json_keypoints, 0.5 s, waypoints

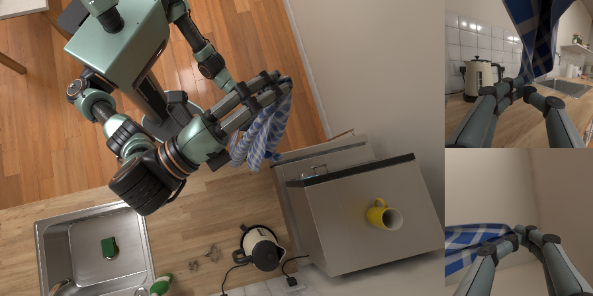R 617 -117 928, 40 87 28, -12 -25 96, 0, tips 0 3 143, 12 1 146, -12 6 147. L 638 -106 177, 16 -97 17, -99 -16 0, 0, tips 0 4 144, 12 0 146, -12 2 145. Camera 627 -266 1225, -9 14 -99, 85 52 0
{"right": {"points": [569.1, -222.1, 894.8, 618.3, -114.8, 918.6, 616.0, -119.9, 937.8], "thumb": [0.0, 2.7, 142.8], "index": [11.5, 1.0, 145.7], "middle": [-11.5, 5.8, 147.4]}, "left": {"points": [619.1, 10.8, 156.5, 628.2, -107.5, 177.3, 647.9, -104.3, 177.2], "thumb": [0.0, 4.0, 144.3], "index": [11.5, 0.3, 145.8], "middle": [-11.5, 1.6, 145.1]}}

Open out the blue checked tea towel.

{"right": {"points": [569.0, -221.5, 895.1, 618.4, -114.4, 918.9, 616.1, -119.4, 938.1], "thumb": [0.0, 30.1, 122.0], "index": [11.5, -23.7, 129.8], "middle": [-11.5, -22.7, 129.9]}, "left": {"points": [619.0, 11.1, 156.4, 628.2, -107.2, 177.2, 647.9, -103.9, 177.1], "thumb": [0.0, -26.9, 121.7], "index": [11.5, 25.7, 129.6], "middle": [-11.5, 25.3, 129.7]}}
